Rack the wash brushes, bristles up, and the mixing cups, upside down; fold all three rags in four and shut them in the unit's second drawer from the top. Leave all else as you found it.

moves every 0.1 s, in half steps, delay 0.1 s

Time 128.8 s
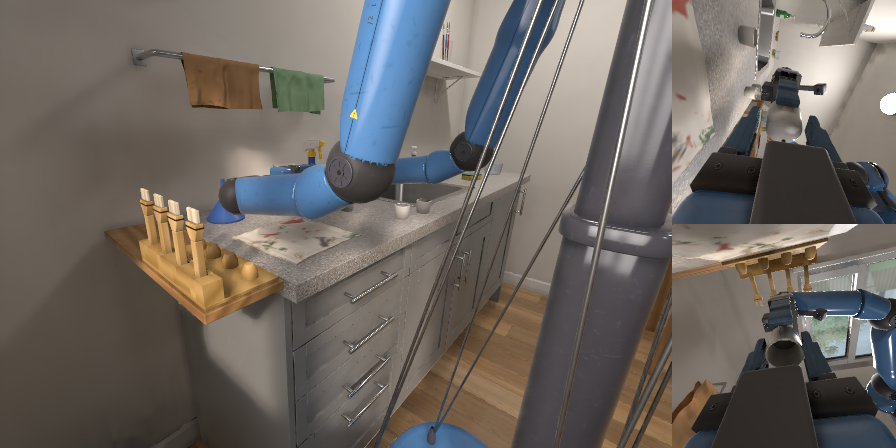C518 R487540452433500426574499433048e582517443 L490539454567500574500400500067e510518361

hold
L499500499500500500496
hold
L500500500500500500496
hold
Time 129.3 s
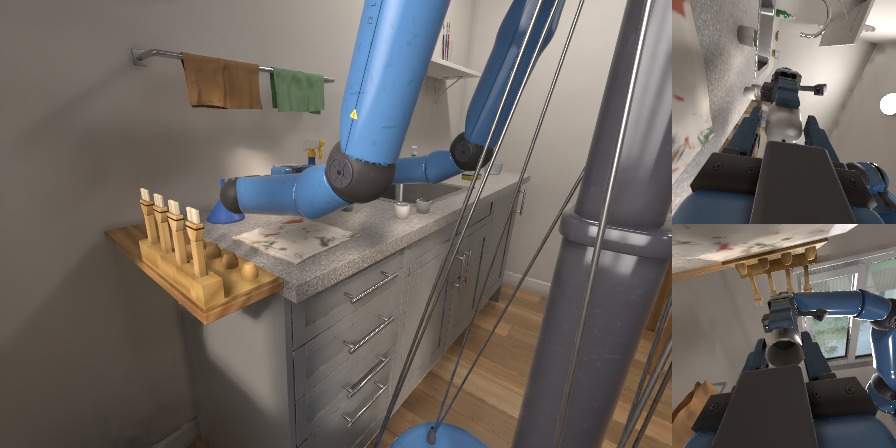C518 R487540451433500426574499433048e582517443 L490540454567500574500400500063e510518361

L500498500500500500496
hold
L501500499500500500496
hold
L500500500500500500496
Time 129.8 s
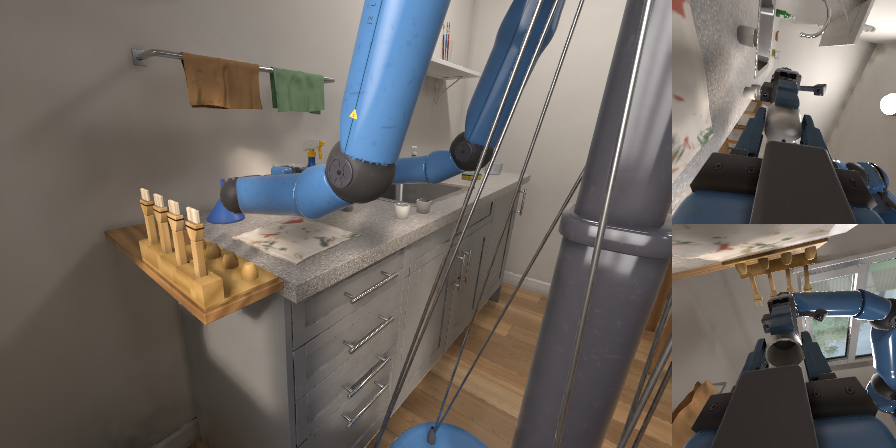C518 R487540452433500426574499433048e582517443 L490540454567500574500400500051e510518361

hold
L500498500500500500496
hold
L500500500500500500496
hold
L500500500500500500505
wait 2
R500498500500498500522
hold
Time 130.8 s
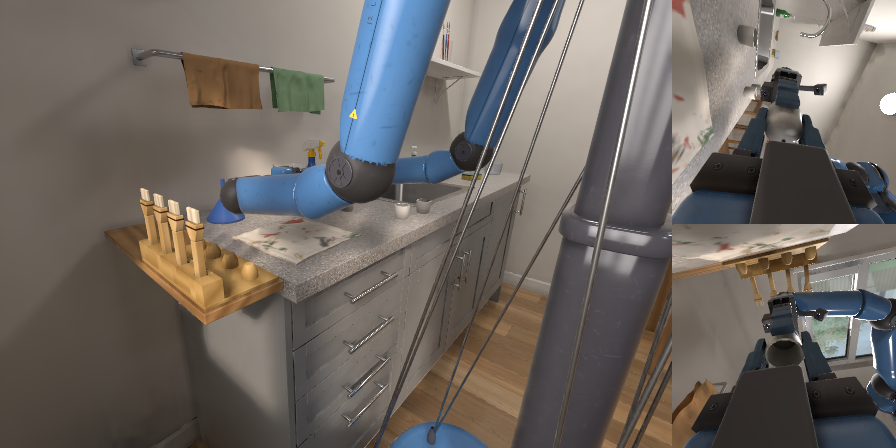C518 R487540452433500426574499433048e582517443 L490540454567500574499400500047e510518361

hold
hold
hold
hold
R507502504 L495498494
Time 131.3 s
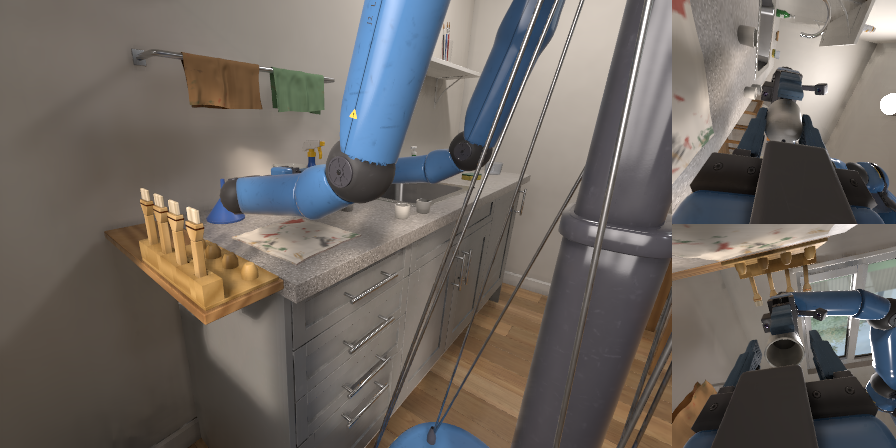C518 R486540452433500425575499433070e582517443 L490540454567500574500400500047e510518361

R517502515501502499500 L485500484500498503500
R528504526504502496500 L472502474496498507500
R539506535510504493500 L459504465491496511500
R546508537514506492500 L450506465488494514500
R546512534519506488500 L454508472484492518500
